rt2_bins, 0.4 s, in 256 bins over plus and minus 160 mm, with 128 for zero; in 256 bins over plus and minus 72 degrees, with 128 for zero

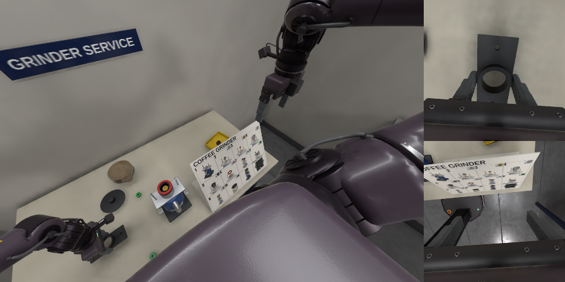R 283 -426 464, 0 0 -100, 0 -100 0, 110. L 413 258 47, -1 0 -100, -100 0 1, 57. Base. Camera 115 -48 753, 50 -39 -77, -62 -79 0

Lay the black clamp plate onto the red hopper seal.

0 128 128 128 128 128 128 0 127 91 190 128 128 128 145 128 128 128
